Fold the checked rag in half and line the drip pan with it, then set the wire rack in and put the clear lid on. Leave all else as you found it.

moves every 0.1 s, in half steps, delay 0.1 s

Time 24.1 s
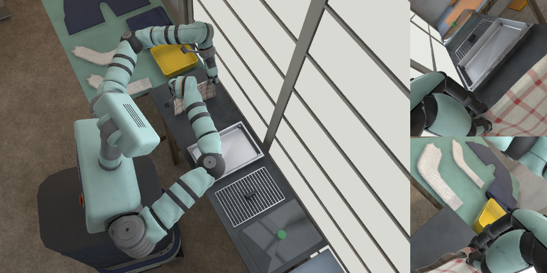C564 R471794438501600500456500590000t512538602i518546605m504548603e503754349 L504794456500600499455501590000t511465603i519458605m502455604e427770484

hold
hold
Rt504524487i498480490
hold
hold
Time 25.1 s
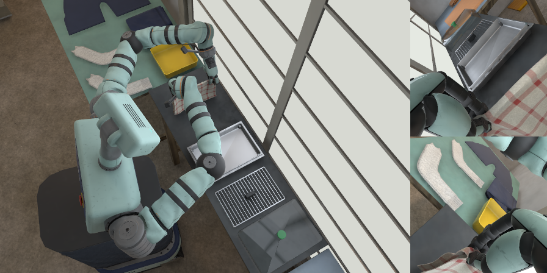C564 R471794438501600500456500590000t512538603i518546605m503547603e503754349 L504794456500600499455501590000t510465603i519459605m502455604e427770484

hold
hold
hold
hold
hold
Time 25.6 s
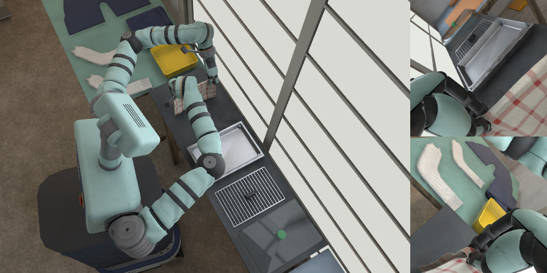C564 R471794438501600500456500590000t512538603i518546605m503547603e503754349 L504794456500600499455501589000t510464603i519459605m502455604e427770484

hold
hold
hold
hold
hold
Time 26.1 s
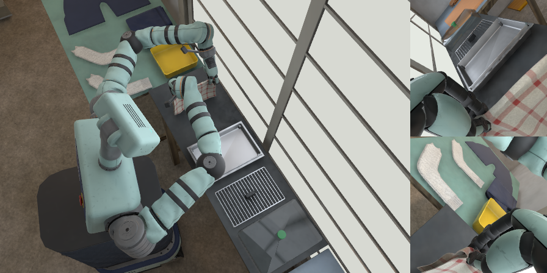C564 R471794438501600500456500590000t512538603i518546605m503547603e503754349 L504794456500600499455501589000t510464603i519459605m502455604e427770484

hold
hold
hold
hold
hold
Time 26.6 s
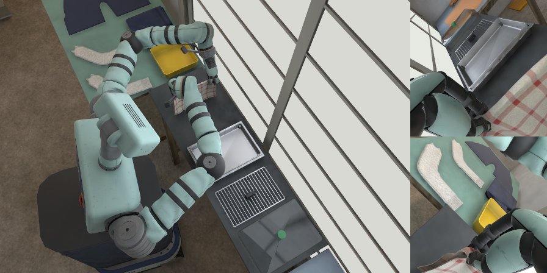C564 R471794438501600500456500590000t512538603i518546605m503547603e503754349 L504794456500600499455501590000t510464603i519459605m502455604e427770484

hold
hold
hold
hold
hold
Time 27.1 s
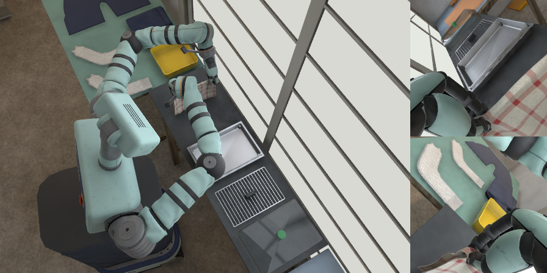C564 R471794438501600500456500590000t512538603i518546605m503547603e503754349 L504794456500600499455501589000t510464603i519459605m502455604e427770484

hold
hold
hold
hold
hold
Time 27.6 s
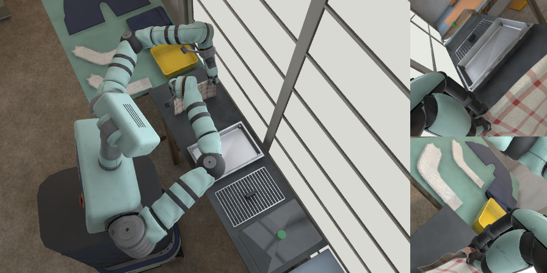C564 R471794438501600500456500590000t512538603i518546605m503547603e503754349 L504794456500600499455501589000t510464603i519459605m502455604e427770484

hold
hold
hold
hold
hold
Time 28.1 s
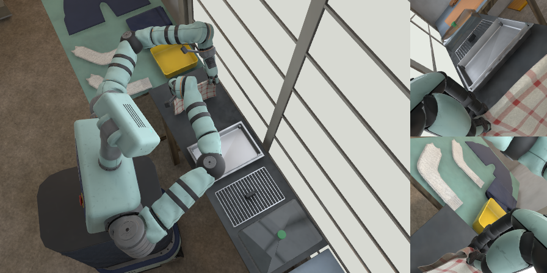C564 R471794438501600500456500590000t512538603i518546605m503547603e503754349 L504794456500600499455501589000t510464603i519459605m502455604e427770484

hold
hold
hold
hold
hold
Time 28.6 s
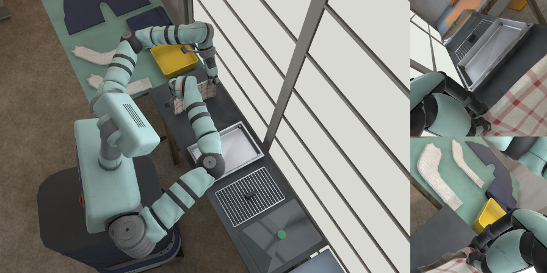C564 R471794438501600500456500590000t512538603i518546605m503547603e503754349 L504794456500600499455501589000t510464603i519459605m502455604e427770484

hold
hold
hold
hold
hold
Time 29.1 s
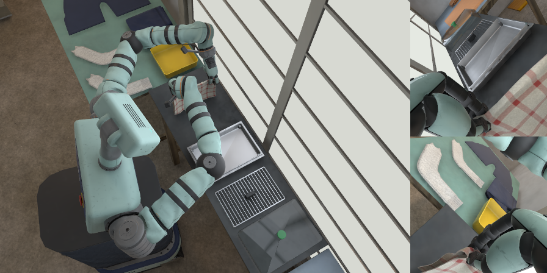C564 R471794438501600500456500590000t512538603i518546605m503547603e503754349 L504794456500600499455501589000t510464603i519460605m502455604e427770484

hold
hold
hold
hold
hold
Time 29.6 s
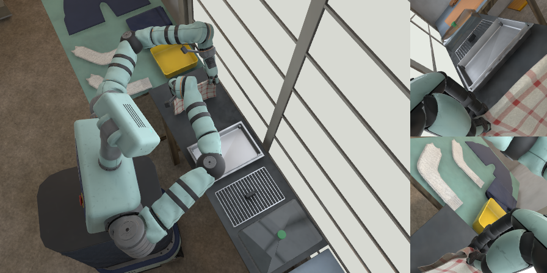C564 R471794438501600500456500590000t512538603i518546605m503547603e503754349 L504794456500600499455501589000t510464603i519460605m502455604e427770484

hold
hold
R500496491502498501500 L501494492502500501500
R504494486 L504492486
R508494482499498502500 L507492484502500501500
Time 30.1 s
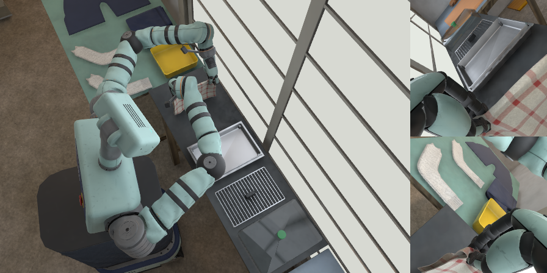C564 R471794438500600501455500589000t512538603i518546605m503547603e504754348 L505793455500600499455500589000t510464603i518460605m502455604e428770484

R509494480 L508494482504500502500
R510494478502500501500 L509492480
R512492474504500502500 L511492476502498501500
R513492471 L512494473502498501500
R515492467504498502500 L513492471504500502500
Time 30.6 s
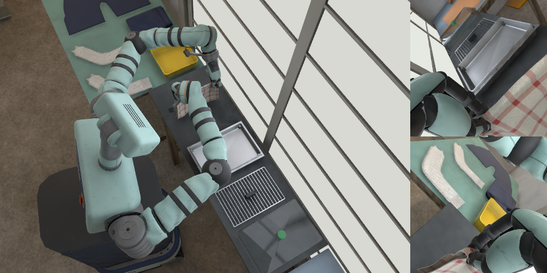C564 R474793433499600502454498589000t512538603i518546605m503547603e507754343 L507793450498600501455498589000t510464603i518460605m502455604e431770483

R516492465504498502500 L514490469504500502500
R516494465504498502500 L516490465504500502500
R516494465 L514492465504498502500t507474486
R515494463503500503500 L516492465504498502500
R515494463503500503500 L518492464504500502500
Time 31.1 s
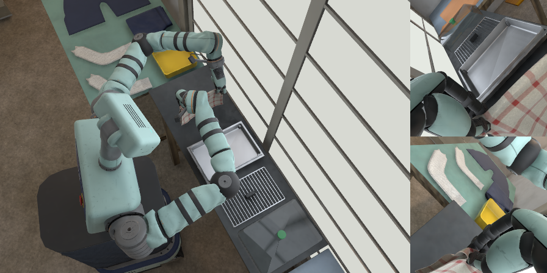C564 R479792424498600505453495588000t512538603i518546605m503547603e514756334 L512791442496600505454494589000t509464603i518460605m502454604e439770481

R517494462504498502500 L519492463504500502500
R517494464504498502500 L517492464504498502500
R514496465504498502500 L516494465504498502500
R516496465504500502500 L515496467504500502500
R518496466503500503500 L517496468
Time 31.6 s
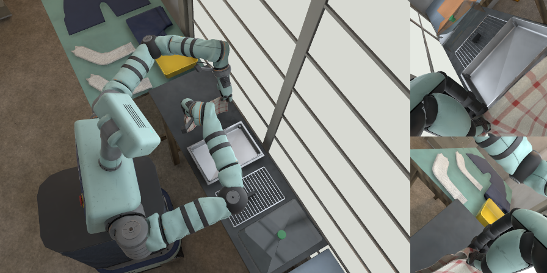C564 R484791414496599509453490587000t512538603i518546605m503547603e520759321 L517790432494599508453490588000t509464603i518460605m502454604e449769477

R515498467503498503500 L517498468504500500500
R515498467 L517498468504498500500
R515498467502500501500 L516498470504498502500
R516498470504500502500 L516496470504500502500
R516498470504498502500 L516498470504500502500
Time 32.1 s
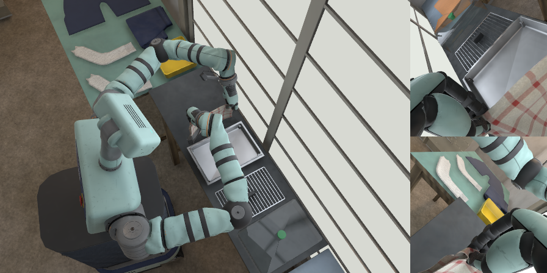C564 R489791406494599512453486587000t512538603i518546605m503547603e522761311 L522790424492599512453486587000t509464603i518460605m502454604e457768472

R514498469504498502500 L514498469504498502500
R513500471503500503500 L514498469504498502500
R513500471503500503500 L513500471504500502500
R512500473504498502500 L512502474504500502500
R512504474504498502500 L511506476504500500500
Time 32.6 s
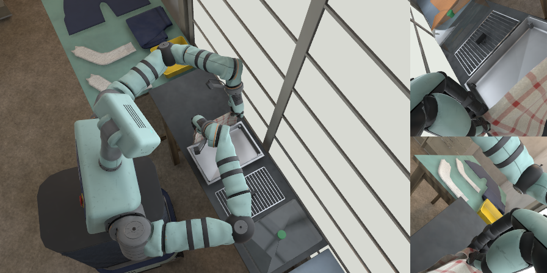C564 R493792399491598515452482586000t512538602i518546605m503547603e523764304 L526791417490598515453482586000t509464603i518460605m502454604e463768468

R512510474504500502500 L511510476504500502500
R509514475504500502500 L511514476504500502500
R508518477505500504500 L510518478504500502500
R507522479 L509522480504500502500
R510524478504500502500 L509522480504500502500
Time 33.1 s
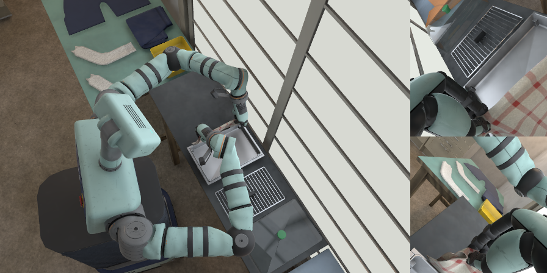C564 R497796392489597520452477585000t512538602i518546605m503547603e523770294 L529796410488597519453477585000t509464603i518460605m502454604e469769462

R509524480504500502500 L509522480504500502500
R509524480504500502500 L509520480506500501500
R509522480504500502500 L510518478
R508520477504500502500 L510520478504500502500
R508520477504500502500 L509520480504500502500
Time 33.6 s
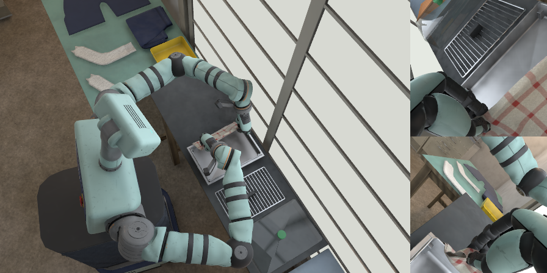C564 R500804387487596523453473584000t512538602i518546605m503547603e522777286 L532802405486596523454473584000t509464603i518460605m502454605e473772457

R510520478503500503500 L509518480504500502500
R512520479503500503500 L509518480504500502500
R509520480504500502500 L509520480504500502500
R507518479504500502500 L507520479504500502500
R507518479504500502500 L506518481
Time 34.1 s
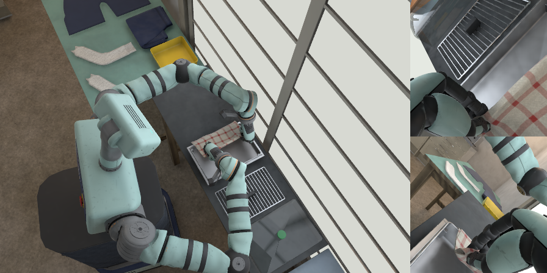C564 R503809382485595527454469583000t512538602i518546605m503547603e520781281 L535808400484595526454469583000t509464603i518460605m502454605e477774452

R506516481 L506516481503500499500
R507514484502500501500 L507514485
R507514485 L506510487502500501500
R506510487502500501500 L506510487
R503508488 L506508487502500501500
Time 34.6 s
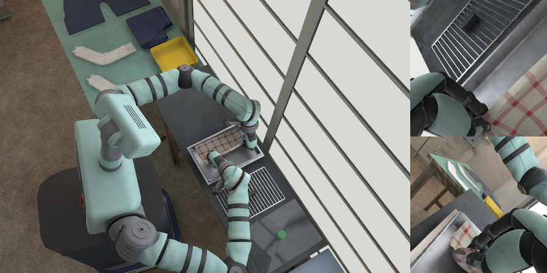C564 R505814377484594529454467582000t512538602i518546605m503547603e518785275 L538813396483594528454467583000t509464603i518460605m502454605e480776448

R502506490 L505506489
R502504490 L504504491
R501504492 L501504492
R501502494 L501502494
R500500496
